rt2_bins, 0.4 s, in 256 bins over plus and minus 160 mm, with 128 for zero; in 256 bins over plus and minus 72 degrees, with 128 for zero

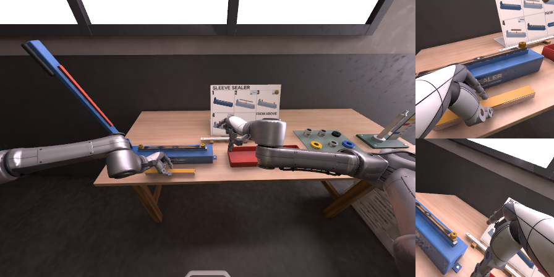R 605 -68 167, 29 31 -91, 87 31 39, 74, tips 9 -10 133, 17 112 134, 6 47 80, -11 43 72. L 535 172 26, 1 -44 -90, -100 -2 0, 8, tips 16 -33 134, 17 -66 135, 7 -49 68, -11 -47 60. Base. Head 0 40. Camera 141 1 552, 76 0 -65, 0 -100 0

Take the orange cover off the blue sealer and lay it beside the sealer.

0 128 128 128 128 128 128 74 128 128 128 128 128 128 128 128 128 128 128 128 128 128 122 128 128 128 255 128 128 128 128 128 128 128 128 128 128 128 128 128 128 128 128 128
